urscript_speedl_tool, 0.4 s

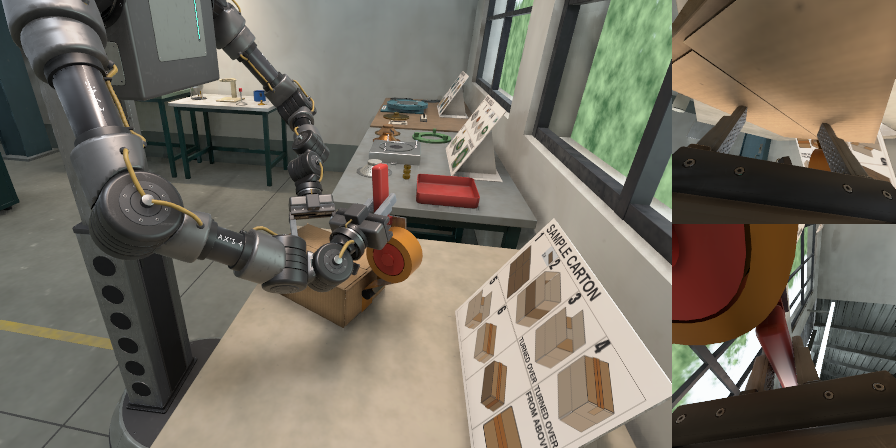R 105 307 727, 55 -31 78, -79 12 60, 22. L -41 470 828, 16 69 -71, 98 0 22, 88. Base. Camera 589, 1 45 89, 100 -2 0

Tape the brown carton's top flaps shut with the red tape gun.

speedl(in_tool([-0.092, 0.022, 0.029, -0.05, -0.02, -0.12]), a=5) # right
rq_move(255) # right
speedl(in_tool([0.000, 0.000, 0.000, 0.00, 0.00, 0.00]), a=5) # left
rq_move(51) # left
set_base([0.000, 0.000, 0.000])
